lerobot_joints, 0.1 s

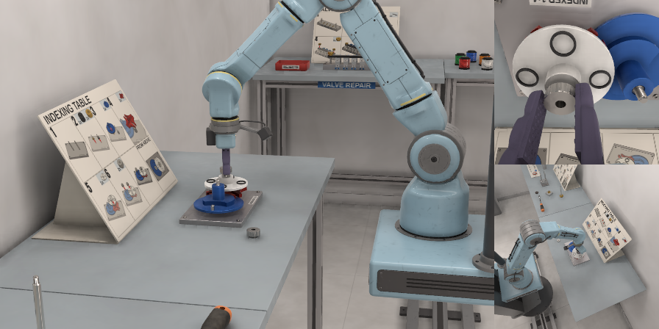R joints 5 26 11 110 -21 52 -19, 524 26 891, 0 0 -100, -26 97 0, 27. Torso joints 431. Base. Camera 82 1655 1387, 23 -93 -28, -97 -23 -2
{"j1.pos": 5.5, "j2.pos": 26.5, "j3.pos": 11.3, "j4.pos": 110.0, "j5.pos": -20.6, "j6.pos": 51.6, "j7.pos": -19.0, "grip.pos": 37, "t1.pos": 431.1, "forward.pos": 0.0, "left.pos": 0.0, "turn_left.pos": 0.0}

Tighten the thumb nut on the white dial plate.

{"j1.pos": -0.2, "j2.pos": 27.2, "j3.pos": 3.9, "j4.pos": 108.3, "j5.pos": -16.1, "j6.pos": 52.1, "j7.pos": 4.5, "grip.pos": 30, "t1.pos": 431.0, "forward.pos": 0.0, "left.pos": 0.1, "turn_left.pos": 0.0}
